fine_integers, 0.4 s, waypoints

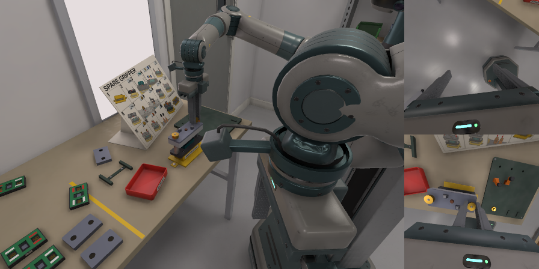R 574 -169 137, 0 0 -100, -56 -83 0, 23. L 462 429 276, 0 0 -100, 0 -100 0, 128. Base. Camera 563 588 604, -2 -81 -59, -100 3 -1
57386,-16871,13656,30019,-9119,10,2312,46238,42919,27572,31396,15,-25,12800,0,0,0

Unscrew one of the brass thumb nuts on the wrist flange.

57296,-16935,13635,30614,6873,29,10,46225,42910,27582,31410,16,-23,12800,-7,-7,3
